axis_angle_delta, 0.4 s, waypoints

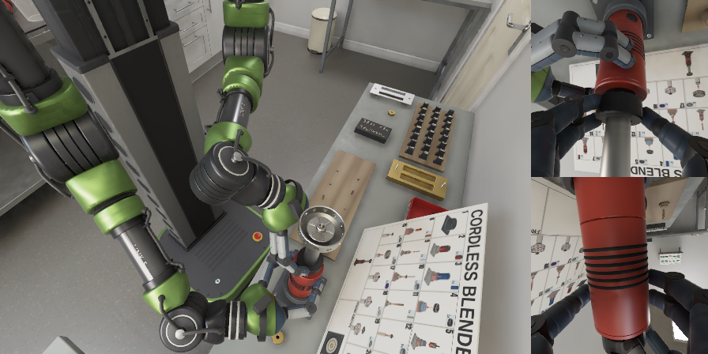R 474 -81 899, 17 98 -14, -99 17 -1, 53, tips 0 -36 145, 12 35 146, -12 35 146. L 471 -74 956, 63 -11 -77, 17 99 0, 36, tips 0 28 144, 12 -25 146, -12 -25 146. Base. Camera 521 -265 1434, -38 47 -79, 78 63 0

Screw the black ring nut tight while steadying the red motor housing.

right position: 0.3 0.0 -0.1; rotation: 0.01 0.01 1.00 17.7; gripper: 3.8; thumb: 0.0 1.7 -0.4; index: 0.0 -1.3 -0.3; middle: 0.0 -1.4 -0.3
left position: 0.0 0.1 0.0; rotation: 0.04 -0.02 -1.00 9.7; gripper: 2.3; thumb: 0.0 -1.5 -0.4; index: 0.0 1.0 -0.2; middle: 0.0 1.1 -0.3
base: 0.0 0.0 0.0
